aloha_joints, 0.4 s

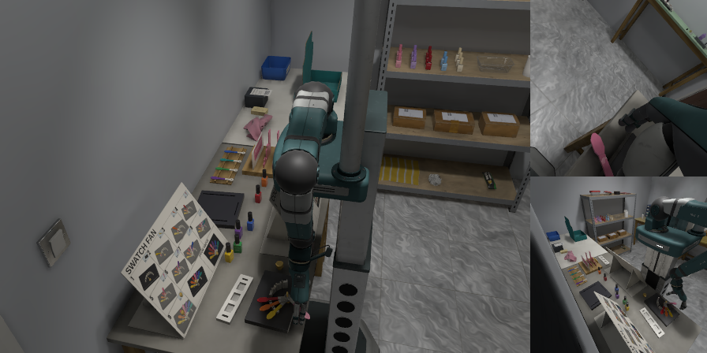R joints -92 83 126 -53 -3, 38 267 64, 3 -22 -98, -7 97 -22, 96, tips 15 -12 123, 21 105 124, 4 107 125. Torso joints 935. Base. Camera -74 1110 1193, 20 -77 -60, -97 -23 -3
[-1.602, 1.452, 2.195, -0.929, -0.045, 1.00, 0.015, -0.012, 0.123, 0.021, 0.105, 0.124, 0.004, 0.107, 0.125, 0.935, 0.000, 0.000, 0.000]

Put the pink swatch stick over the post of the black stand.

[-1.684, 1.356, 2.099, -0.500, -0.496, 1.00, 0.015, -0.012, 0.123, 0.021, 0.106, 0.124, 0.004, 0.107, 0.125, 0.935, 0.000, 0.000, 0.000]
